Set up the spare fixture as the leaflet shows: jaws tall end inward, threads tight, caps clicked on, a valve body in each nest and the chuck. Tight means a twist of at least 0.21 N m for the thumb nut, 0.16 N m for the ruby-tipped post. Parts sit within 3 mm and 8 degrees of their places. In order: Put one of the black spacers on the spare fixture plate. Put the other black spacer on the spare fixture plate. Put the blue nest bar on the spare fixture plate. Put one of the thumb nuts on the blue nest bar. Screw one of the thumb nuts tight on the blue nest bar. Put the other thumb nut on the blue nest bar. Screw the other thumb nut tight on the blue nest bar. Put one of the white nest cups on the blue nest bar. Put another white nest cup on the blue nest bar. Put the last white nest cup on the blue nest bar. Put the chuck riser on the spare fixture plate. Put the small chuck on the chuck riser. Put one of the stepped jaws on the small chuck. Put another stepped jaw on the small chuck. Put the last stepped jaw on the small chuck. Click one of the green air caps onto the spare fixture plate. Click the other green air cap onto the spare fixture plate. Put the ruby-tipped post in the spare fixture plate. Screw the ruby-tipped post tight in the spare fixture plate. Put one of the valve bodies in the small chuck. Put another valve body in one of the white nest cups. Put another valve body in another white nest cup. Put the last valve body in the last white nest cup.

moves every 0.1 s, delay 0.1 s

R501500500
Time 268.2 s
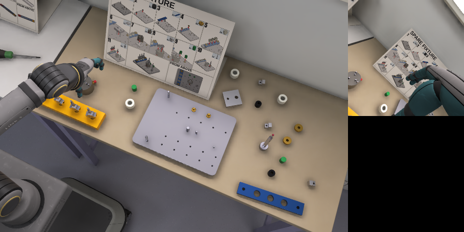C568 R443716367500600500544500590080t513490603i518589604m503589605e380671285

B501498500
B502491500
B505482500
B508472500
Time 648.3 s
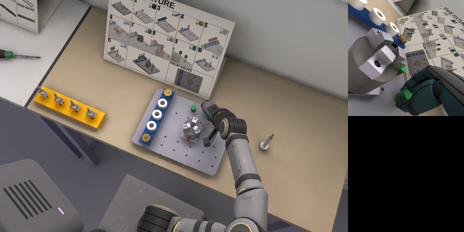C568 R532772363507599514455490589011t511530604i516555605m505553607e544704260

Rt500499500i500501500m500501500
Rt500499500i499502500m500502500
Rt500498500i499503500m500502499
Rt500498500i499504500m501503499
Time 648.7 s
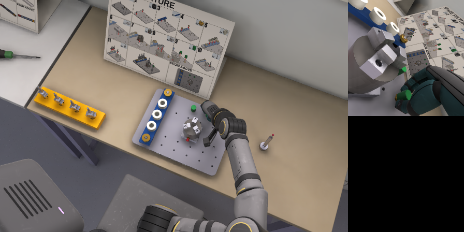C568 R532773363506599514455491589016t511527604i516557604m505555607e544704260

Rt501493500i500505501m500506499
Ri501504501m499504499
Ri501501500
Rt501497500i501498500
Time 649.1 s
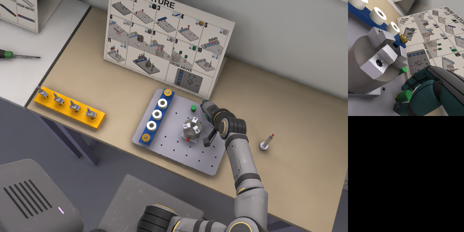C568 R532773363506599514455491589026t512522604i516561605m504560606e544704260

Ri501498500
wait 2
R501499501498500501500i501500500e503503502
R501497502495500502500
R501495503493500504500
R501494503491500504500
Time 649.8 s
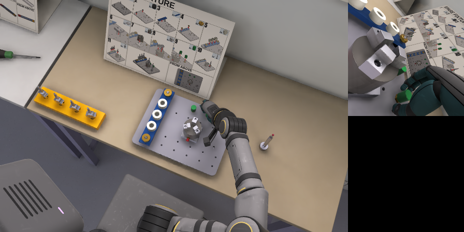C568 R532773363506599512455492589027t512520604i518559605m504560605e544705261

R500494503492500504500
R500494503492500504500
hold
hold
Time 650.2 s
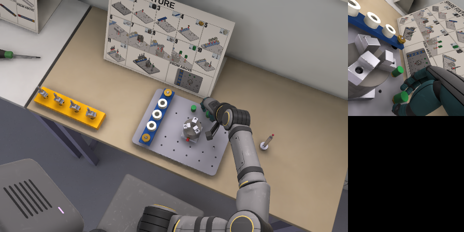C568 R532771364501600503455498589027t512520604i518559605m504560605e545705265

hold
hold
Rt500502500i500498500m499497500
Rt500504500i500496500m499495500
Ri500496500m500495500
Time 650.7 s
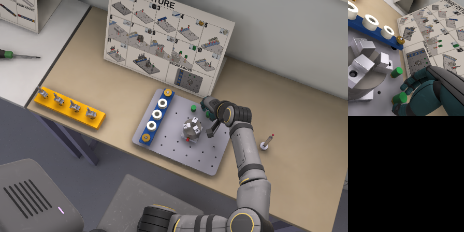C568 R532770364500600500455500589025t512521604i518558605m504558605e545705266

Rt500504500i500496500m500495500
Rt500503500i500496500m500495500
Rt500503500i500496500m500495500
Rt500503500i500495500m500495500
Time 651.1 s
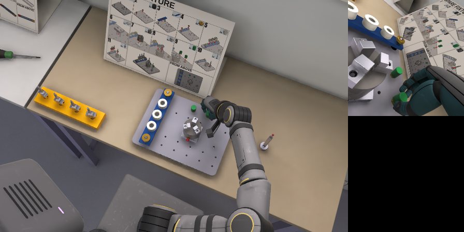C568 R532770364500600500455500589016t513524604i518554605m503553605e545705266

Rt500499500i500495500m500494500
Rt500501500i500499500m500499500
Rt502516495i499492497m500496497
Rt504530487i499484492m501491495
